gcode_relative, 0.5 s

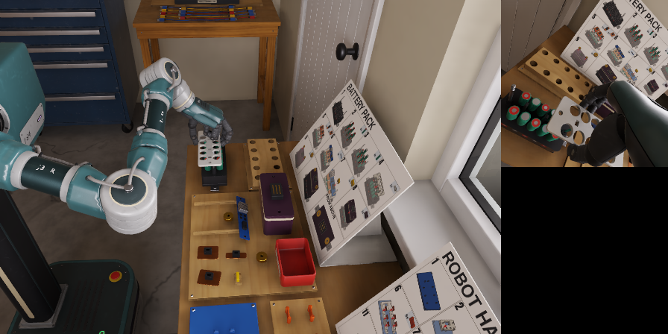R 516 76 141, -1 0 -100, 100 4 -1, 55, tips 15 11 124, 24 81 125, 6 81 125, -10 42 56, -22 42 51. Camera 563 -749 758, 6 75 -65, 100 -6 2

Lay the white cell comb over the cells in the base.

G91 G1 X3.6 Y57.3 Z-1.5 A0.0 B0.0 C0.0 S39.8
